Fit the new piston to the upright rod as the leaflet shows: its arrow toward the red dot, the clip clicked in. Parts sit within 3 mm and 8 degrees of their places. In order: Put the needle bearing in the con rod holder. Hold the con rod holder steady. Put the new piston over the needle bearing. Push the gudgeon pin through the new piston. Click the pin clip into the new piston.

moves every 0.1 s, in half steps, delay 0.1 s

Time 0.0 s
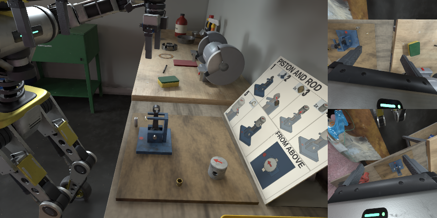C533 R437535370500600500521500598110e411513311 L495558432500600500521500598110e463521494

hold
B504500500
B514500500
B528500500
B542500500
B552500500
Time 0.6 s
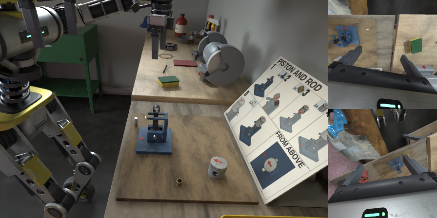C533 R445534368500600500521500598110e417513310 L503558430501600500521500598110e469521493

B557500500
B559500500
B557500500
B552500500
B544500500
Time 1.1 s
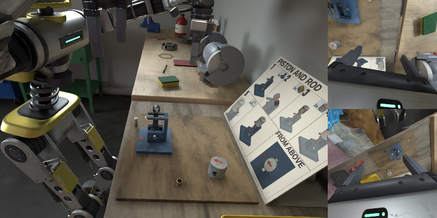C533 R477535361500600500521500598110e448513304 L534558424500600500521500598110e499521486

B533500500
B519500500
hold
hold
hold
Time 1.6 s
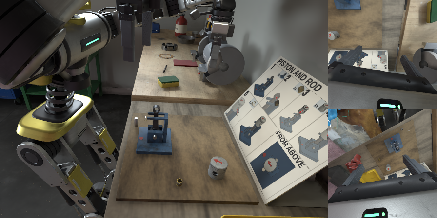C533 R489535359500600500521500598110e463513300 L546558421500600500521500598110e514521483

hold
hold
hold
hold
R507512495500504500460e491498494
R514530491500508500460e482498488
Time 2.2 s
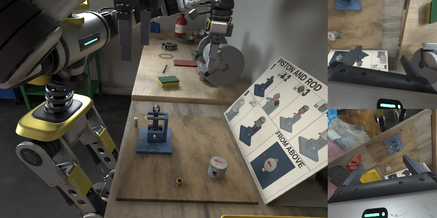C533 R488535359500600500521500598110e462513300 L546558421500600500521500598110e514521483

R524554483500518500460e473500482
R536578475500530500468e470502479
R543592468500538500500e482518480
R546600465500544500500e496536481
R548604465500548498500e502544482
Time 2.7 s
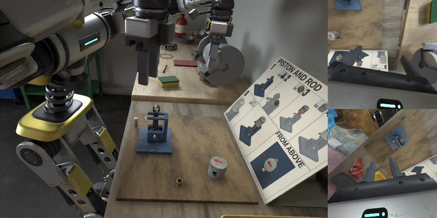C533 R496552353500600500542500591038e457514296 L546558421500600500521500598110e514521483

R548604467500550498500e505540487
R546604467500552500500e508542489
R546604467500550500500e516554493
R545606469500548498500e515554495
R543606470500546498500e515544499
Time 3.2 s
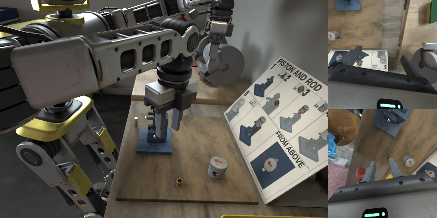C533 R509581344499600500579501562038e459527292 L546558421500600500521500598110e514521483

R536596475500540498500e516536503
R529582479498532498500
R519558488498520498500
R509536496500510500500
R504516499
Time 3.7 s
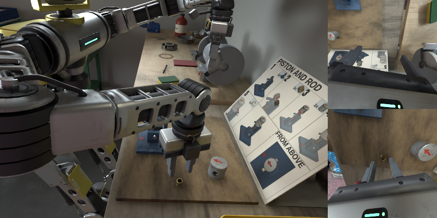C533 R518605338500600500595500532038e463537293 L546558421500600500521500598110e514521483

hold
R500500500
hold
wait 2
R500510500
R500518500
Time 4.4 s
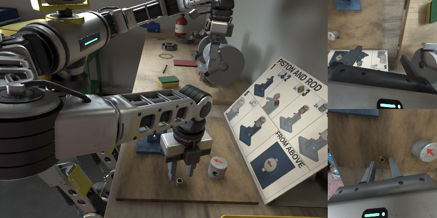C533 R518607338500600500595500531038e463538293 L546558421500600500521500598110e514521483

R500522500
R500520500
R498516500
R500510500
R500504500
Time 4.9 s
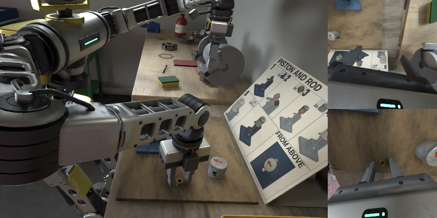C533 R518613337500600500595501531038e464540293 L546558421500600500521500598110e514521483

hold
R500500500500500500462
hold
hold
hold
hold
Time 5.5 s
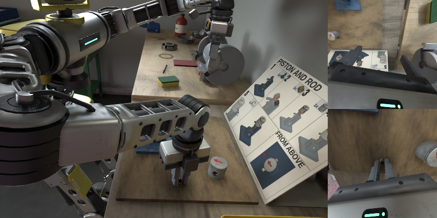C533 R518613337500600500595500531015e464540293 L546558421500600500521500598110e514521483

hold
R498486502504502499500
R494472507512502501500
R485460521534506505500
R476454536559508510500
R471450543575510514500
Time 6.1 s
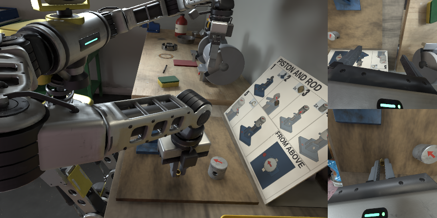C533 R516606341498598519596497527015e460540291 L546558421500600500521500598110e514521483

R469450549581512515500
R469450551583512513500
R469450551585512514500e452536484
R469452551585514514500e459538489
R469454551583514513500e461538492
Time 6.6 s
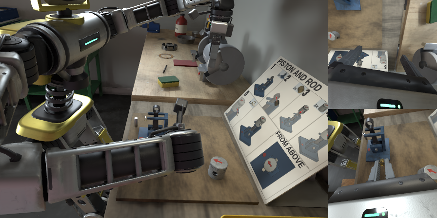C533 R507592354492556582599494513015e446549284 L546558421500600500521500598110e514521483

R472458547575512512500
R477464542563510509500
R484476536543506507500
R493488525523504505500
R495496513510500502500
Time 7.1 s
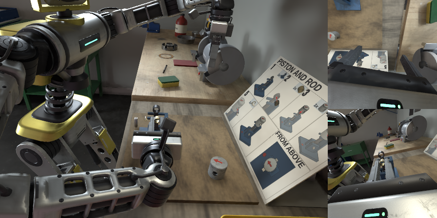C533 R501583366498503600600500502015e439558284 L546558421500600500521500598110e514521483

R497500504
hold
R500500500500500500500
R500500502
R499502512
R499502524
R499500526
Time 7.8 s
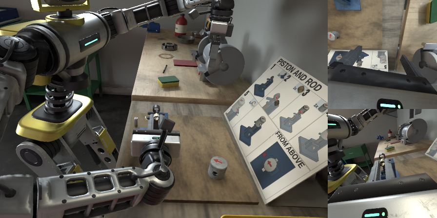C533 R501583368498500600600500502015e440560284 L546558421500600500521500598110e514521483

R499500524
R498500518
R499500512
R500500508
R499500506
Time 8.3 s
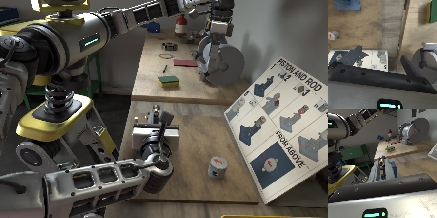C533 R501583374498500600600500502015e441561285 L546558421500600500521500598110e514521483

R499500506
R501500504
R502500502
hold
hold
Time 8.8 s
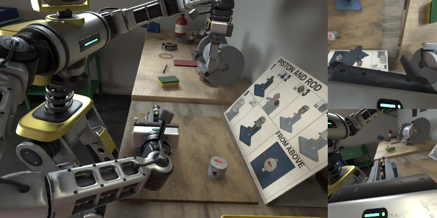C533 R501583375498500600600500502015e442561285 L546558421500600500521500598110e514521483

R499500504
R499500506
R499500506
R501500504500500500515
R502500502500500500508
hold
